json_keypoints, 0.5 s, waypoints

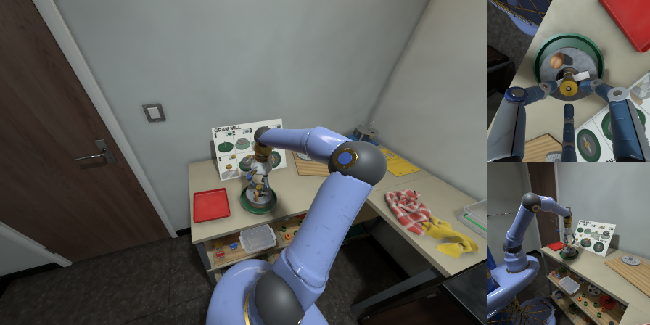R 448 -188 124, 0 0 -100, 100 -5 0, 42, tips 0 -29 146, 25 14 146, -26 15 146. Base. Camera 16 113 682, 69 -35 -64, -45 -89 0
{"arm": {"points": [448.3, -187.4, 243.9, 417.0, -185.9, 123.9, 479.4, -189.3, 123.9], "thumb": [0.0, -28.9, 146.3], "index": [25.2, 14.5, 146.3], "middle": [-25.7, 15.0, 146.1]}, "base": [0.0, 0.0, 0.000]}

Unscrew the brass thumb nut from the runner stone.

{"arm": {"points": [448.2, -187.8, 244.1, 433.1, -160.0, 124.2, 462.8, -215.2, 124.0], "thumb": [0.0, -29.2, 146.3], "index": [24.7, 14.6, 146.2], "middle": [-26.4, 15.6, 146.2]}, "base": [0.1, 0.0, 0.000]}
